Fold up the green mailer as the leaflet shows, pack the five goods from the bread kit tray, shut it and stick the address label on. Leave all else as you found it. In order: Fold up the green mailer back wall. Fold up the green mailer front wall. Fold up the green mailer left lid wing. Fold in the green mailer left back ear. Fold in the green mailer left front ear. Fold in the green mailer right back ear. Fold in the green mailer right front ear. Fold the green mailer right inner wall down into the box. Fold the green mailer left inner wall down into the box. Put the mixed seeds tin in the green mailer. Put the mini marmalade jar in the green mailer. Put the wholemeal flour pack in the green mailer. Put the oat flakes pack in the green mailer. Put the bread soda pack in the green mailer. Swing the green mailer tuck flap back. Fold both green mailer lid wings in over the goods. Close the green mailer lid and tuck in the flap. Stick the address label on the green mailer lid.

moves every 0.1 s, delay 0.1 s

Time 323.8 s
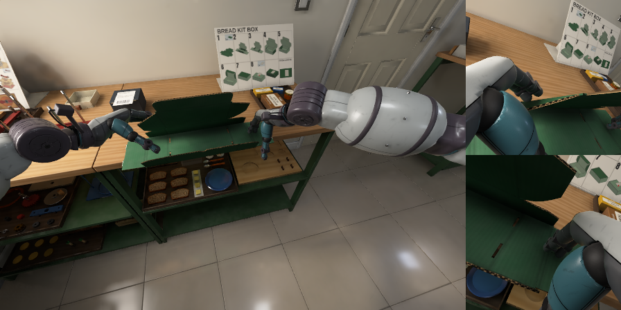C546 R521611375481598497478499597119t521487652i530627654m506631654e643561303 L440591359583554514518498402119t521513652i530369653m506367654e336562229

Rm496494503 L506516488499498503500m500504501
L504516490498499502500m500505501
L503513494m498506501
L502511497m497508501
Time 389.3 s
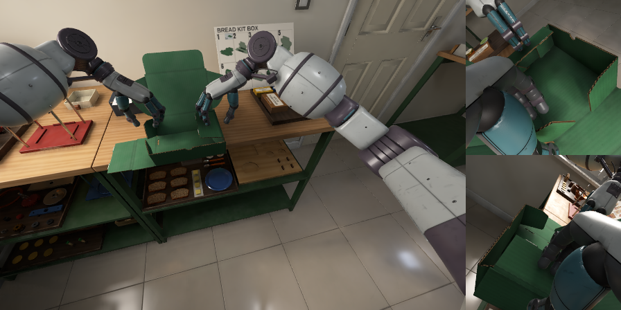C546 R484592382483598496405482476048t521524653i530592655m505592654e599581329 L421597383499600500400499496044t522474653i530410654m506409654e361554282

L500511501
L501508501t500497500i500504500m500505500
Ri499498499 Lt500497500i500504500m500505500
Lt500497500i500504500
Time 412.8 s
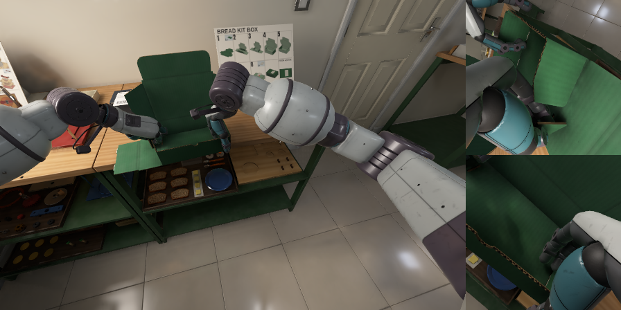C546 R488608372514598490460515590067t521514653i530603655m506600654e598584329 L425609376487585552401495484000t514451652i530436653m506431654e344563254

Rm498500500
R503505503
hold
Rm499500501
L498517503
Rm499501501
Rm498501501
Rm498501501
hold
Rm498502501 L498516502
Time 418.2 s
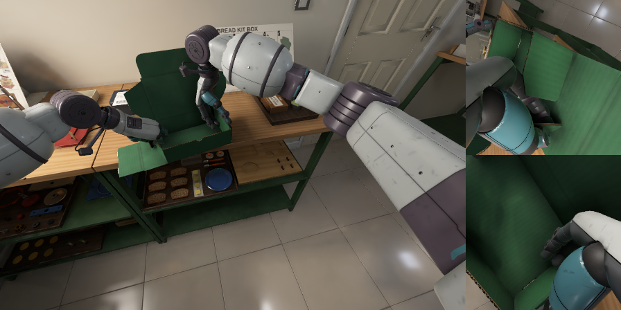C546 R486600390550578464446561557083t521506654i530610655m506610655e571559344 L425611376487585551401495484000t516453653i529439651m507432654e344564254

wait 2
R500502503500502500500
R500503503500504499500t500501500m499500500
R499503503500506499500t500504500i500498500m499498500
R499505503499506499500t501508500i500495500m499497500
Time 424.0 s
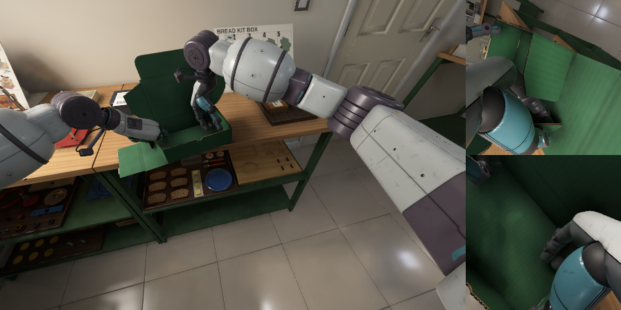C546 R478603388535588468446547570074t521511653i529605655m506604655e577563343 L425612376487585551401495484000t517454653i529439651m507433654e344564254

R495507504510507509500t500501500i500499500
R494508503510507509500t500501500
R494508503510508510500
R494509503510507510500
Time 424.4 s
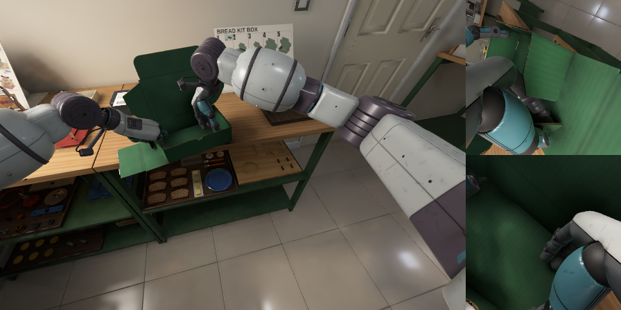C546 R476606389522595477448532579073t521511653i529605655m506604655e582566340 L425612376487585551401495484000t517454653i529439651m507433654e344564254

R495509503510507510500
R495510503510507509500m500503500e516512492
R495511503510507508500
R495510502510507507500
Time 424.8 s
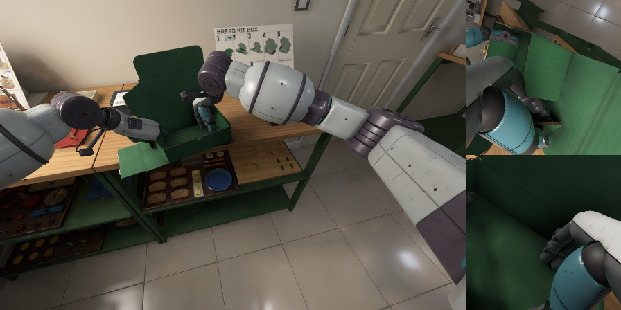C546 R473609390506599491454511588073t521511653i529605655m506604655e590573336 L425611376487585551402495484000t517454653i529439651m507433654e344564254

R496509501508505505500
R498507501505503503500
R498505501503501501500
R499504501501501500500m500499500
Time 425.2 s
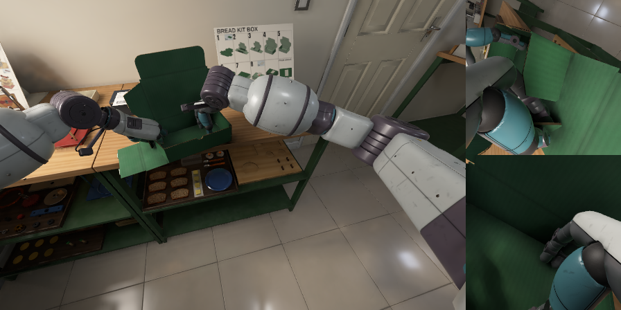C546 R472611390500600500459500591074t521511653i529605655m506606655e593576334 L425611376487585551402495484000t516453653i529439651m507433654e344564254

R499503501
hold
Rm500499500
hold
R499503502
R499505502
R499506502
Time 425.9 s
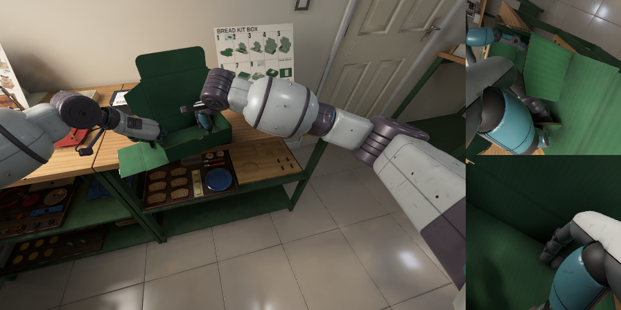C546 R472611390500600501460499592073t521511653i529605655m506605655e592576334 L425611376487585551402495484000t516453653i529439651m507433654e344564254

R499507501 L498515501
L498514501t504486495i500505498m500504498
L498511501t500501500i500501500m500501500
L498506501i500499500m500499500
L498498501
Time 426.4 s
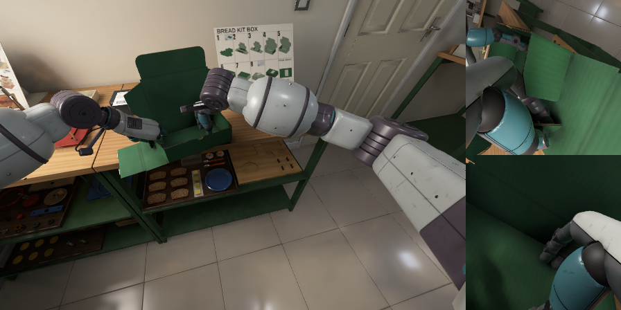C546 R472611390500600501460499592073t521511653i529604655m506605654e592576334 L425611376487585551401494484000t516456653i529439651m506433654e344564254

R500507501 L499488501
L499478501t501499500i500499500m500499500
Rt501502501i501501500 L499471500t501502500i500497500m500497500
L499469500t502506499i500489501m500491499e498485502
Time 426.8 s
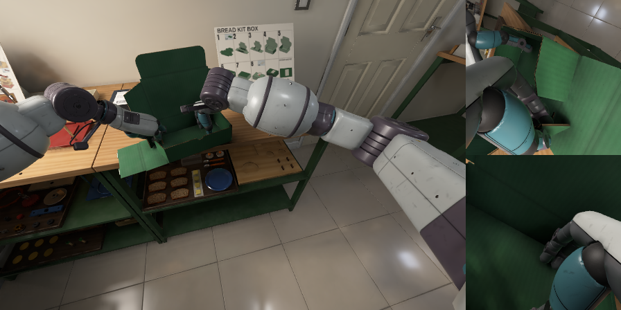C546 R472611390500600501460499592073t521510653i529604655m506604654e593576334 L424604375486585550402494484003t516456653i529436652m506430655e344561254

L498473499498499498500t502503499i500493501m500495499
Rt501502500 L495479497497498495500t502504500i500491502m500495500
Rt501500500 L491489495495497492500t503502501i500495502
Rt501504500i500497500m500499500 L487496495494496489500t503505501i500491502m499495501
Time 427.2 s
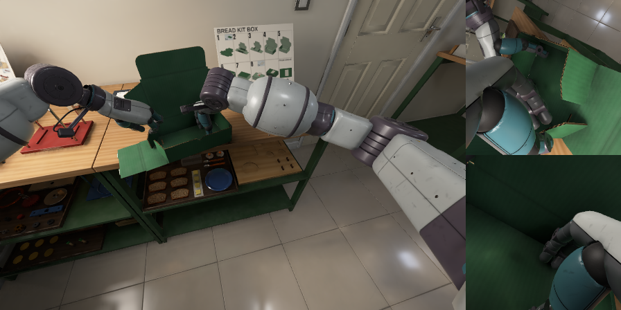C546 R472611390500600500460500592073t521511654i530604655m506604654e592576334 L423595374490588547402499482016t519461653i529426653m506424654e343558253

Rt501508500i499494500m500497500 L484502494493495486500t502502501i500495501m499497501
Rt501509500 L483506492493495485500t501501500i500498500
Rt501508500i500496500m500498500 L483506492493495485500t501498500i501502500m500502500
Rt501506500i500499500 L483507492492494485500
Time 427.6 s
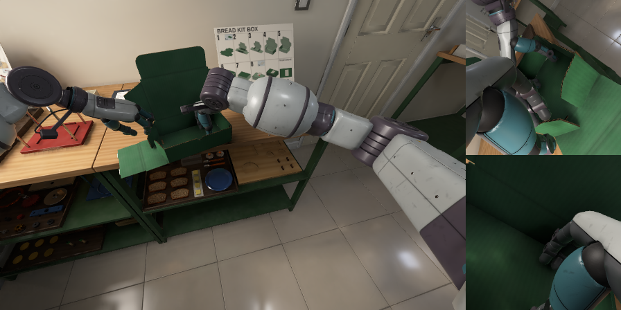C546 R472611390500600501460499592069t521512653i529600655m506602654e593576334 L417596370505592538405516474021t521463653i529421654m506421655e340560246

Rt501504500i500501500m500501500 L483507493492494485500t500496500i500502500m500504500
Rt501503500i500502500 L482507492493494485500m500501500e495505482
Rt500502500m500502500 L483509492494495485500t501490498i500505499m500503499
Ri500503500 L483514491494496484500t500498500i500502500m500503500
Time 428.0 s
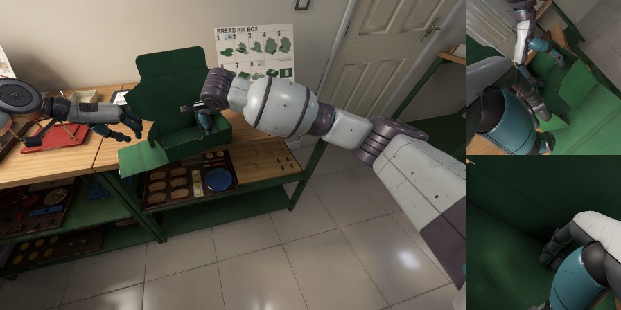C546 R472612390500600501460499592069t521512653i530601655m506602654e593576334 L411598366522593530412532464014t521458653i530424654m506424655e338563239

Rt500501500 L483520492495498484500t500496500i500504500m500505500
L484525493497499483500i500503501m500504500
L486526494498499485500t500497500i500504500m500505500
Ri500502500 L489526495498500487500t500496500i500505500m500505500e503518491
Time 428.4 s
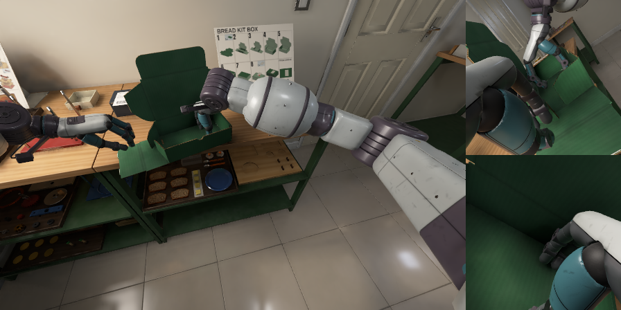C546 R472612390500600501460499592070t521512653i530602655m506603654e593576334 L406606363541587526422549460005t522454653i530428655m506429654e339571232

Rt501501500 L492520498499500491500t500496500i500506500m500505500
L496515500499500495500t500496500m500505500
L499508501500500498500m500501500
L501506500t500494498i500506498m500503499
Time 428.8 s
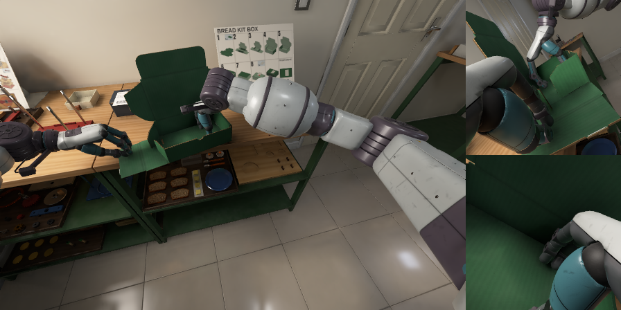C546 R472611390500600501460499592071t521512653i530603655m506603654e593576334 L404611362549584525427555460000t522449653i530433655m506435655e339574231

Lt501486495i499513495m501506497
Lt503477490i499519492m501509496
Lt503477490i499519492m501508496
hold
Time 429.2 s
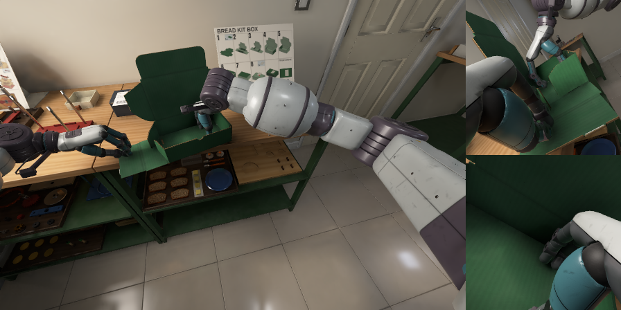C546 R472611390500600501460499592071t521512653i530603655m506603654e593576334 L404611361549583525427555460000t521445651i530434655m506438653e339575231

hold
Li498518492
L501505502
L501506502
L501507501
L501508501
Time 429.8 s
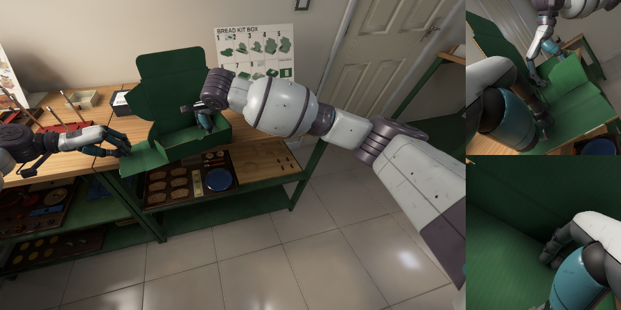C546 R472611390500600501460499592071t521512653i530603655m506604654e592576334 L404612362549583526427555460000t521444651i531434655m506438653e340575231

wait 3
L502508502
R499505501
R496501500501499500500
R493495499501498501500t501502500i500498500m500498500
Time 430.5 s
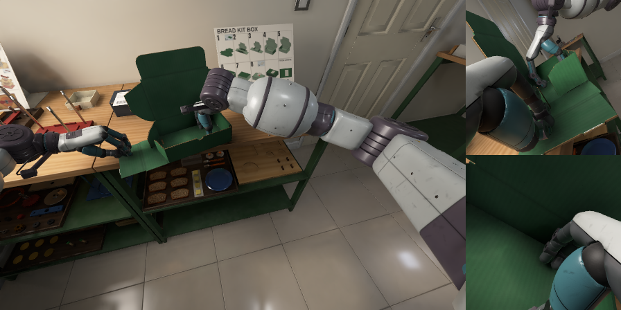C546 R472611390500600501460499592071t521512653i530603655m506604654e592576334 L404612362549583526427555460000t521443651i531434655m506438653e340575231

R486488495502497501500t501505500i500497500m500499500
R480481492502497501500t501512500i500492500m500496500e488492507
R473477488502497501500t500501500i500499500m500499500
R469475487502498501500t500501500i500497500m500496500
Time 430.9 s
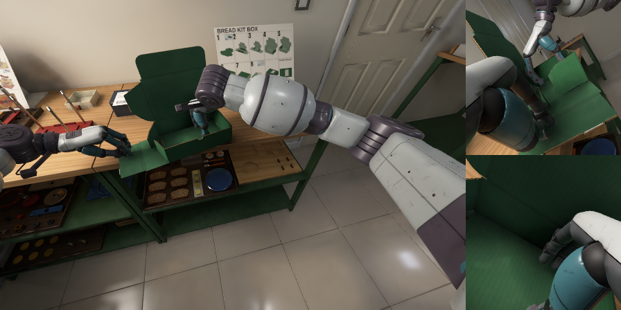C546 R466606388499600503456497590060t522519653i530598655m506601654e588574336 L403612361549583525427555460000t521443651i531433655m506438653e339575231

R468475484503498501500t499499500m500499500
R468475483503498501500t500507500i500494500m500498500e475491509
R468480482502498501500t501516498i500490499m500496499
R466486481502498501500t500499500i500499500m500499500
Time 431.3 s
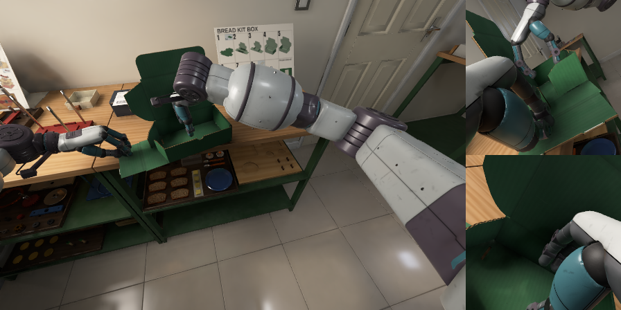C546 R453596381497600507454492589056t522521653i530595655m506599654e577571340 L404612361549583525427555460000t522443651i531433655m506438653e340575231

R463494481t500498500i500501500m500496500e469499506
R462498482501500501500t499495501i500502501m500496501
R461500483501500501500
R460500482501500501500i500499500m500499500e463500504
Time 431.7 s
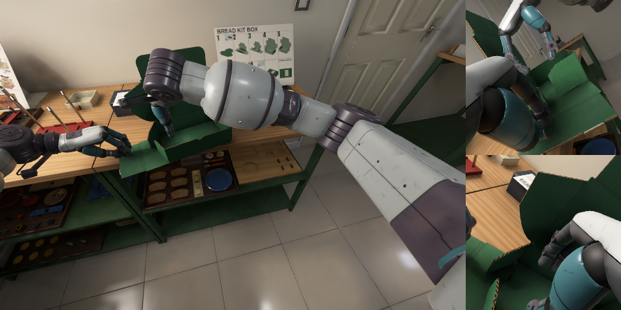C546 R439593373496600508453490588052t521522653i530594655m506594655e564571342 L404612361549583525427555460000t522443651i531433655m506438653e340575231

R462500483m500499500 L502508502
R465504484501500500500
R473511489500500500500
R480518493499500500500
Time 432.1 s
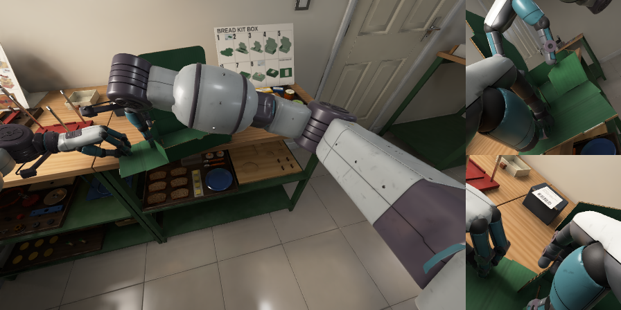C546 R424593366495599510453489588050t521523653i530593655m506593655e550571343 L404612361549583525427555460000t522443651i531433655m506438653e340575231

R491524497498500499500e493508497
R500526501497500499500t500499500i500501500m499502500
R509522506497500499500i500502500
R516515510497500499500i500501500m500502500
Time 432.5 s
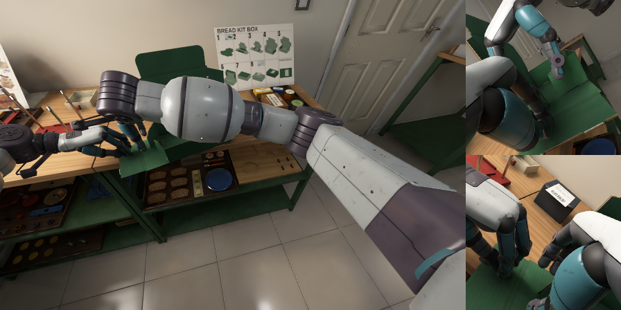C546 R421602365496600507453492588051t521522653i530593655m506594655e550575341 L404612361549583525427555460000t522443651i531433655m506438653e340575231

R522508514497500498500t500497500i500503500m500503500
R526505516497500498500t500498500i500501500m500501500
R527503517497500499500t500495500i500504500m500505500e526496500
R527502517497500499500t500499500i500501500m500502500
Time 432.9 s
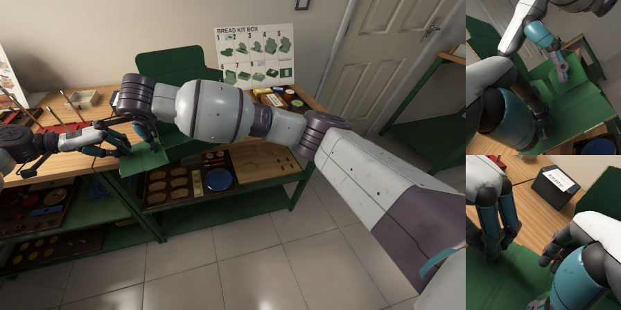C546 R429604369498600504453496588055t521521653i530596655m506596655e555576341 L404612361549583525427555460000t522443651i531433655m506438653e340575231

R526501518t500495500i500504500m500506500
R524502517498500499500t500498500i500501500m500503500
R523502516t499494500i500504500m500506500
R522502515t499497500i500501500m499503500
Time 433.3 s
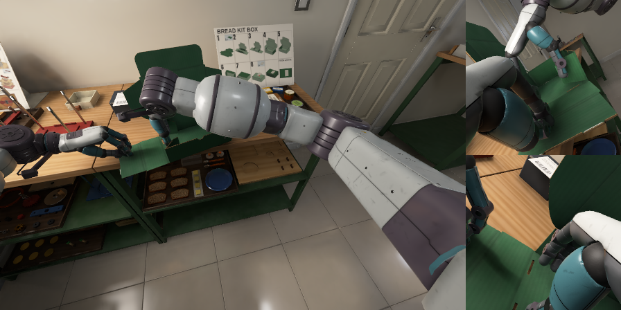C546 R440605376500600501453499588062t522517653i530599655m506600655e567575341 L404612362549583526427556460000t521443650i531433655m506438653e340575231

R522502514499500500500t499494499i500504500m499506499
R522501513t499491499i500507500m499509499e520496499
R522501514t499487499i500509500m500513499
R523502514t499495500i500501500m500505500
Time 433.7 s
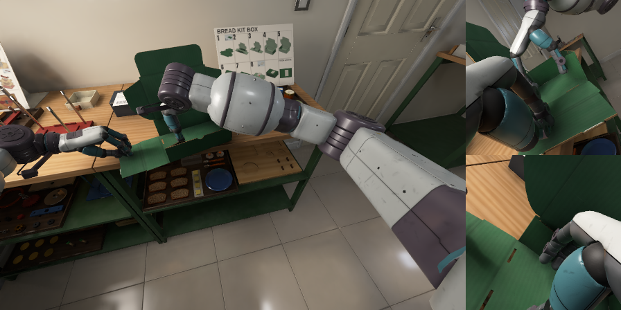C546 R448605380500600500453500588072t521512653i530603655m505605654e573575340 L404612362549583526427556460000t521442650i531433655m506438653e340575231

R524504513t500496500i500502500m500499501
R525506514t501502501i500499500m500498501
R525507513t501504501m500496501
R526508513t501507501i500496500m500499500e522498494
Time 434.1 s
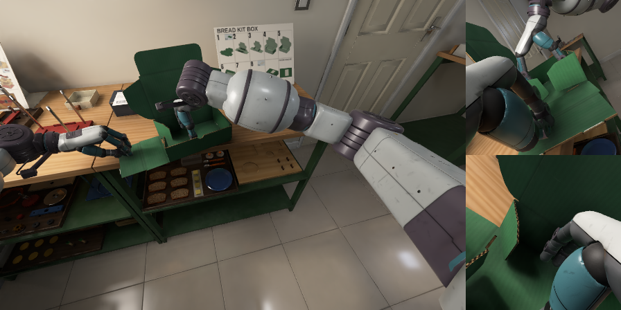C546 R459606385500600500453499588083t521505653i530606655m505610655e584574337 L404612361549583526427556460000t521442650i531433655m506438653e340575231

R524509511t500501500i500499500
R521509510t500502500i500499500m500497500
R516510507500500500500i500498500m500498500
R510509505501500500500t500511500i500492500m500496500 L501508501
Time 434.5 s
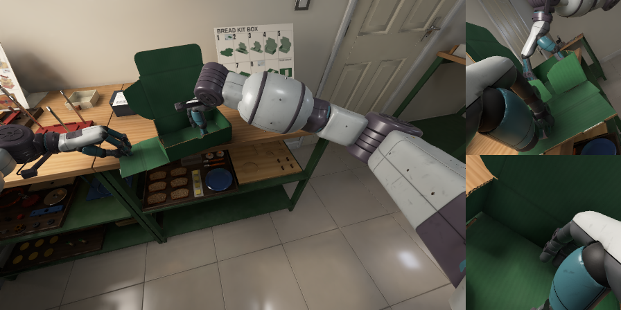C546 R468609389500600500453500588077t521509654i530605655m505607655e591575335 L404612362549583526427556460000t521442650i531433655m506438653e340575231

R505506503t500501500i500499500
R501504502t500503500i500499500m500497500
Rt500497500i500505500m500499500
R499502501i500503500
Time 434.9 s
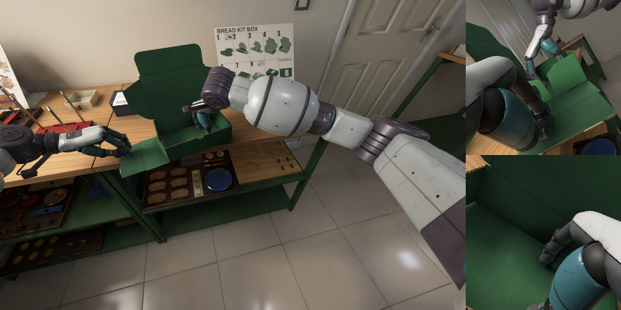C546 R470611390500600501453499588069t521513654i530601655m506604655e593576334 L404612362549583526427556460000t521442650i531433655m506438653e340575231

hold
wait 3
Rt500499499
R500501500
hold
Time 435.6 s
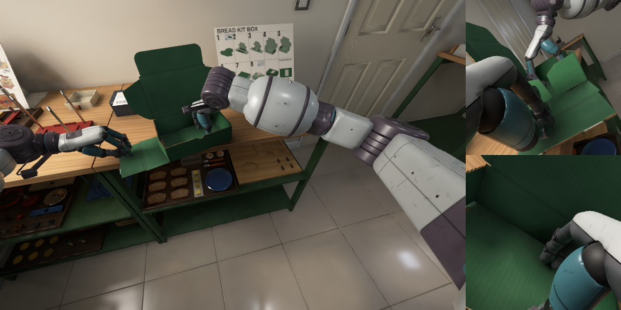C546 R470611390500600501453499588072t521512653i530604655m506604655e593576334 L404612361549583526427556460000t521442650i531433655m506438653e340575231

hold
hold
R499502501
R499505501
R499508501
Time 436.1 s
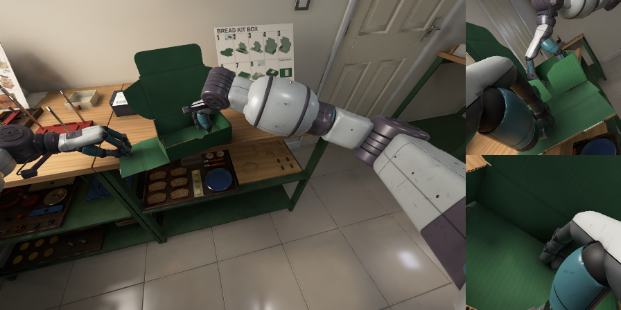C546 R470611390500600501453499588072t521511653i530604655m506604655e593576334 L404612362549583526427556460000t521442650i531433655m506438653e340575231

R500510501t500501501
R500511501
R500512501m500501500
R500513501
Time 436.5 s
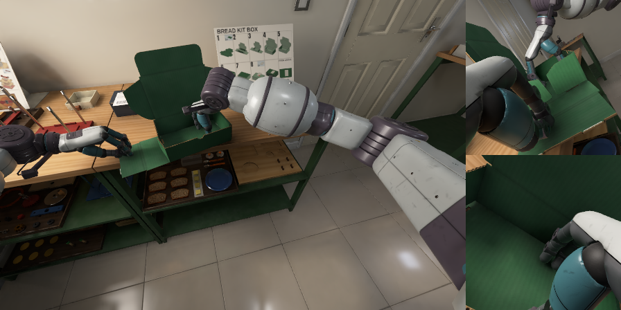C546 R470611390500600501453499588072t521511653i530604655m505604654e592576334 L404612362549583526427556460000t521442650i531433655m506437653e340576232

Rm501501500 L501509501
hold
Lm500507496
Rm500501500
hold
L502508502
R500514501t501501500 L502506502499500500500m501507497
L501501501t503489495i498514494m501503498
L500496500499499499500t501500500i499506497m500499500
R500514501501500500500m500501501 L497489496499496496500t501512503i499497500m500492501
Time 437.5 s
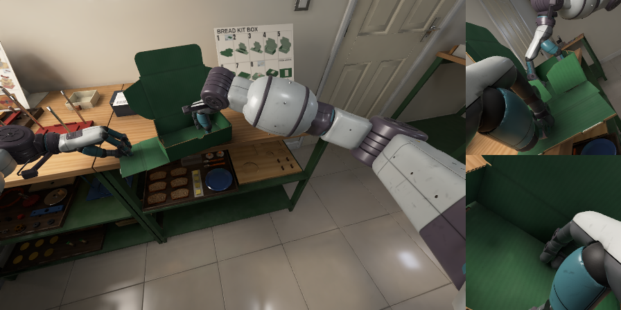C546 R470611390500600500453499588073t521511653i530604655m506604654e592576334 L404612362550583526427556460000t521442650i531433655m506437653e340576231

R501513500 L493485491498492493500t500508502i499499499m500494501
R501513500i501501500 L488488485497490491500t500510502i499496500m500492501
Rt501503501 L486494482497488489500t500504501i500499500m500498501
L485499480496488488500t500506500i500495500m500496500e495500460
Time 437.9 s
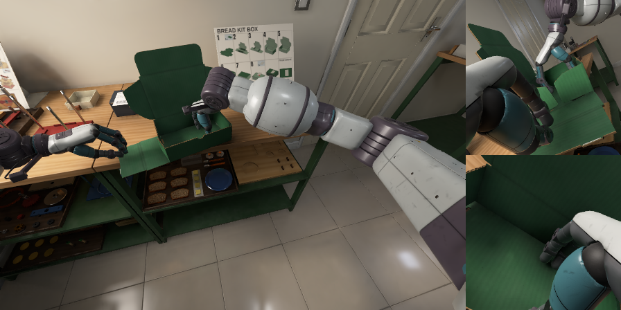C546 R470611390499600501453499588073t521511653i530604655m506604654e592576334 L401606357554579529438561451003t521453653i530430654m506430654e337573220

L485502478496488488500t500502500i500498500m500499500e497503459
L486504478495488488500t500505500i500495500m500495500e499503460
Rt501503500i499500500 L488505478495488488500t500502500i500498500m500498500e500502460
Rm499501501 L492507479495489488500t500505500i500496500m500495500e502504463
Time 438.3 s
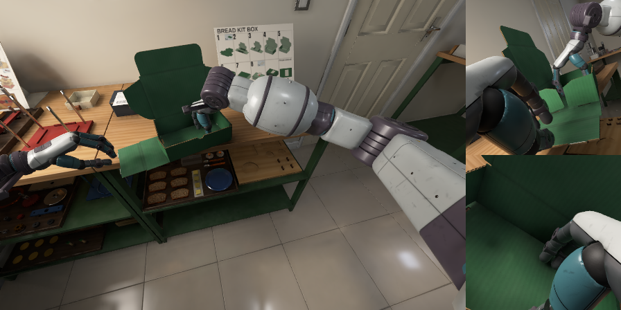C546 R470612390500600500453500588073t521511654i531604655m506604654e592576334 L396606348561571534458566438011t521457653i530426654m506426654e336573204

Ri499498500m500499500 L497511480495489487500t500501500i500499500m500499500
Rt501506500i500495500m500497500 L499514482494490487500t500504500i500496500m500496500e504507471
Rt501508500i500495500 L501515484494491488500t500501500i500499500m500499500e506512473
Rt501507500 L503516485495492488500t500504500i500496500m500496500
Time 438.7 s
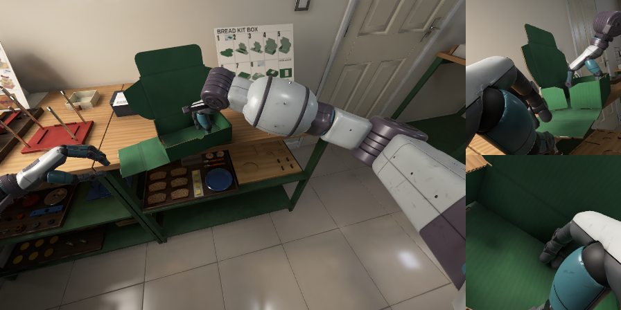C546 R470611390500600500452499588072t521511653i530603655m506604654e592576334 L394609340567563539479566428017t521461653i530423654m506423654e337576191

Rt501505500i500498500m500498500 L505516484495491487500
Rt501504500i500499500m500499500 L505517483494490487500t501504500i500496500m500496500
Rt500503500i500501500 L504516482493490487500m500498500
L504516483493491487500t500503500i500497500m500497500e520527469
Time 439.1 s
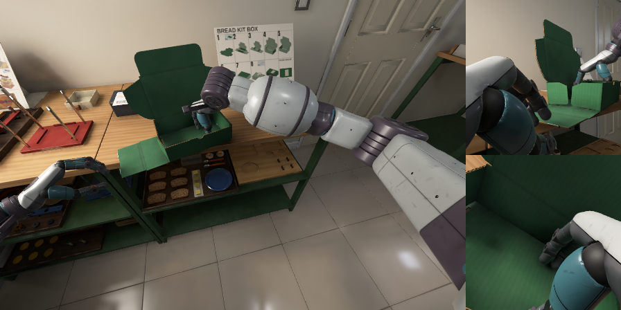C546 R470611390499600501452499588071t521511653i530602655m506604654e592576334 L396614333572554543500562422025t521464653i530420654m506419654e342584179

Rt500502500 L506516484494491486500
L508518487493492486500t500504500i500497500m500497500e523529474
Rm500500501 L509520490493492486500t500502500
Ri500502500 L511522492492493486500t500504500i500497500m500497500e522526483
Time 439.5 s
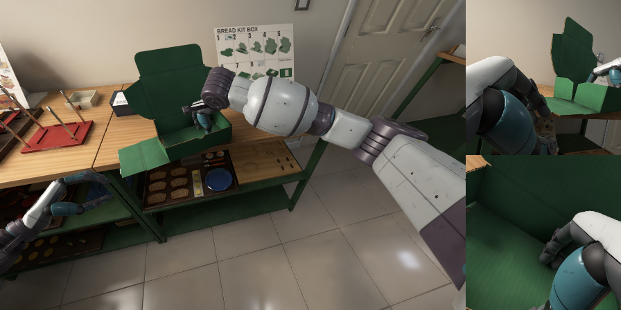C546 R470611390499600501453499588072t521511653i530602655m506604654e592576334 L399620326576544547521552417031t521468653i530417654m506416654e351595169

L513523493492493486500t500501500
L514521495493494487500t500504500i500497500m500497500e521523487
Rt501501500 L515519498493494488500t500501500e520522490
L521514505495496491500t500504500i500497500m500497500
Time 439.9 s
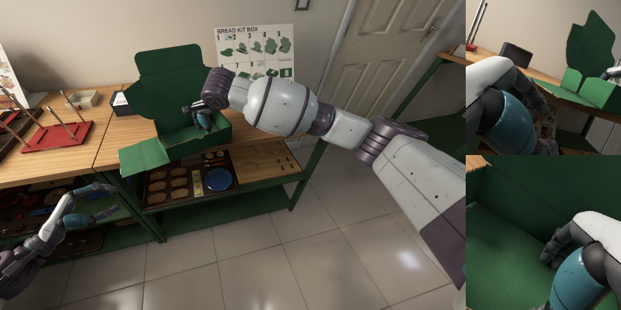C546 R470611390500600501453499588072t521511653i530603655m506604654e592576334 L404628324579535551537538416037t521470653i530413654m506413654e360605164

L527506513497497495500t500506500i500494500m500494500e510518510
Rm500501500 L523501515t500509500i500491500m500491500
L511500509t500511500i500489500m500489500
L502501503t500512500i500489500m500489500
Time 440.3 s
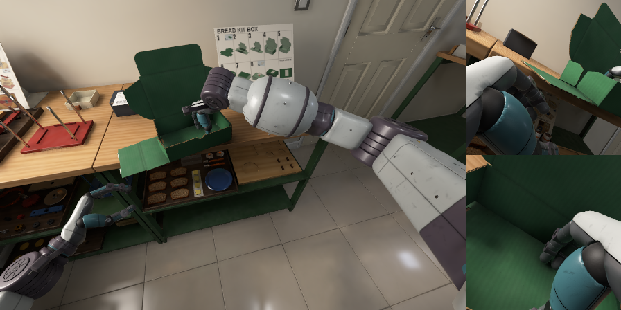C546 R470611390500600501453499588073t521510653i530603655m506603654e592576334 L412630327579531552543533416048t521476653i530408654m506408654e362610166

Lt500512500i500489500m500489500
Lt501512500i500489500m500489500
Lt501512500i500489500m500489500
Lt500512500i500489500m500489500
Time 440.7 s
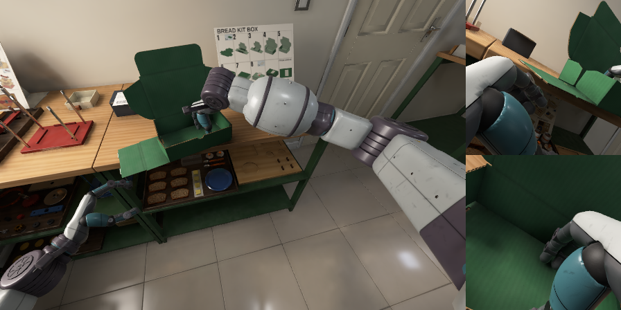C546 R470611390499600501453499588073t521511653i530604654m506604654e592576334 L413630327579531552543533416079t521492653i530392655m506392655e362610167

L500502503t500511500i500489500m500489500
Lt500511500i500492500m500489500
Lt500511499i500490500m500489500
Lt500509499m500490500
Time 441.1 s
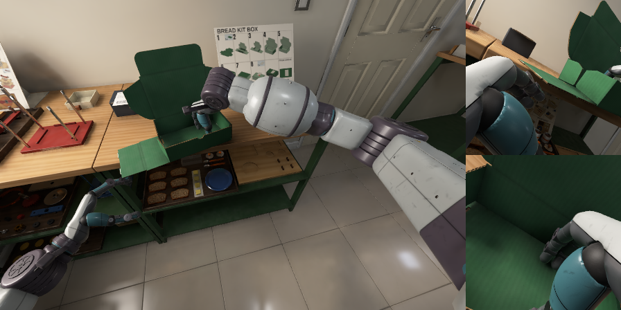C546 R470611390499600501453499588073t521511653i530604654m506604654e592576334 L413630328579531552543533416107t521506653i530379655m506378655e362610167

Lt500506499i500495500
Li500497499
hold
L502498503
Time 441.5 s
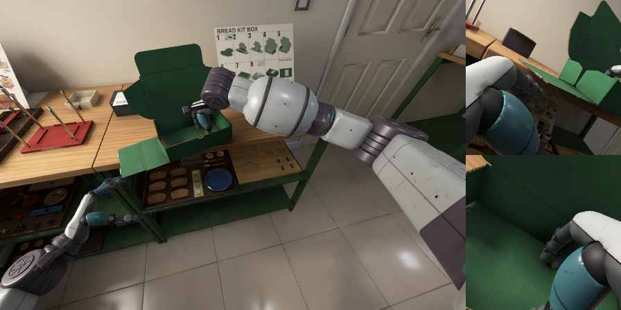C546 R470611390499600501453499588073t521511653i530604654m506604654e592576334 L413630328579531552543533416119t521514652i530373654m506370655e362610167

L507490507499500501500e492493508
L509481509499501504500
L505472509500502508500
L499468508502504511500
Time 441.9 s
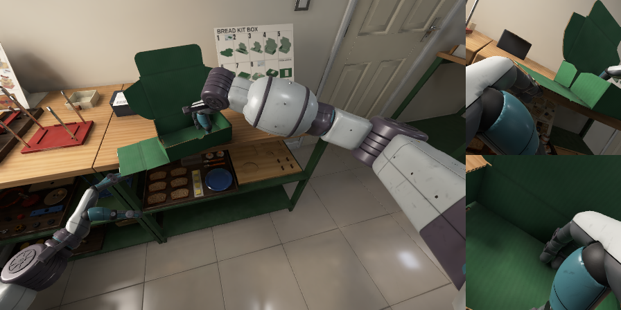C546 R470612390499600501453499588073t521511653i530604654m506604654e592576334 L416624330578536551540534415119t521514652i530373654m506370655e355603172

L497469509503505513500i500497499
L497472512504507514500t500499500i500498499m500501500
L497476515504508514500
L497479518505508514500t500497501i500500499m500503500e483477525
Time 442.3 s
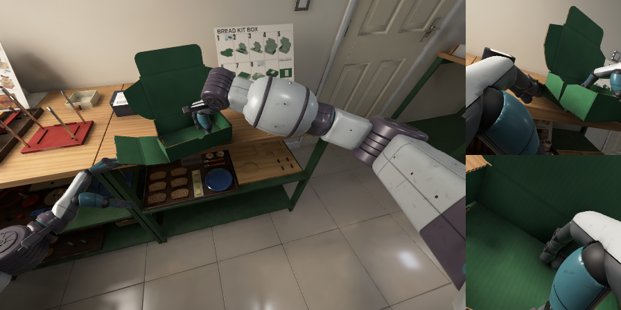C546 R470612390499600501453499588073t521511653i530604654m506604654e592576334 L415613333575546547527544414119t521513652i530374655m506370655e346591178

L497482520506509514500
L497484521506509514500t500496501i500498499
L498484521506509514500t500496501i501495499m500499500
L500485521506510513500t500490502i501498499m500502500
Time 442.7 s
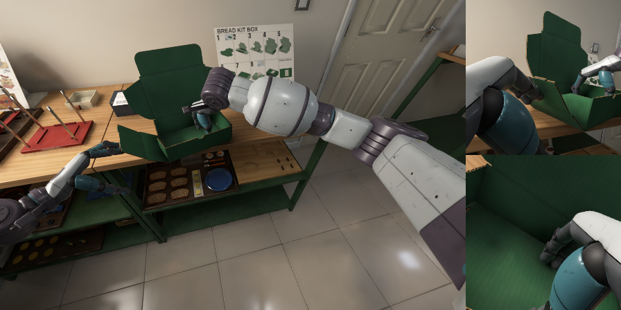C546 R470611390500600501453499588073t521511653i530604654m506604654e593576334 L414606340570557543507554416113t522510653i529380656m506373655e341583188

L503486523506510513500t500481503i500504501m500506500
L503487524505510513500t500481503i500507501m500507500
L503487524505511513500t500476502i500511502m500509501
L503487523505511512500t500487500i500505500m500505500e502504533
